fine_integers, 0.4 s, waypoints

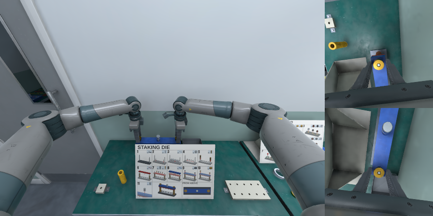R 653 -105 981, 0 0 -100, 100 0 0, 46. L 659 151 979, 0 0 -100, 100 0 0, 46. Base. Camera 147 -1 1549, 84 -1 -55, -1 -100 0
65283,-10475,98054,22243,22152,-52,4591,65883,15133,97929,22211,22201,32,4597,0,0,0

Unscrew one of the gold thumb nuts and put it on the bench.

65307,-10423,97953,22214,22236,114,4591,65869,15134,97754,22211,22139,-6,5597,-10,-2,0
